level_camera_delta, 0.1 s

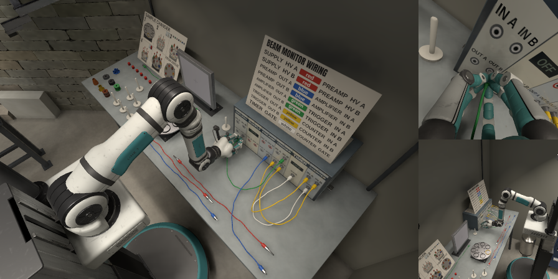R 71 989 672, 69 35 64, 57 29 -77, 8, tips 0 -12 146, 9 -3 146, 5 9 146, -8 12 146, -15 -4 147. Base. Camera 1064, -6 82 56, 100 7 0

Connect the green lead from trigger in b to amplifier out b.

R506499505500499500492t500514491i480507485m488482485r511482486l522507486 B500500500
